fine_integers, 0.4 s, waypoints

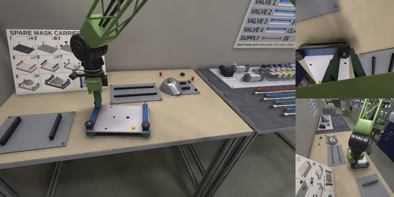R 963 164 43, 0 0 -100, 79 -61 0, 29. Base. Camera 500 435 446, 49 -65 -58, -77 -64 6
96324,16362,4317,-28124,-13899,15,2858,0,0,0

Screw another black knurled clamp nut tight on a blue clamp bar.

96319,16607,4315,-31178,-4174,37,0,17,14,2
